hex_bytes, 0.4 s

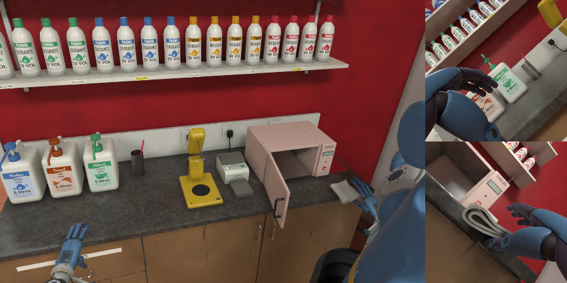R 727 995 1152, -22 56 80, -15 -83 54, 83, tips 23 63 141, 27 157 115, 4 165 123, -17 153 120. L -440 895 767, -5 65 76, 4 76 -65, 116, tips 15 27 139, 23 -111 142, 6 -111 142, -10 -112 137. Camera 1821, 1 50 87, 100 -3 0

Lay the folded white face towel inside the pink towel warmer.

80B8717D27B680480748B800800800800800800800800800800800800800800800800800800000800800800800800800800800800800800800
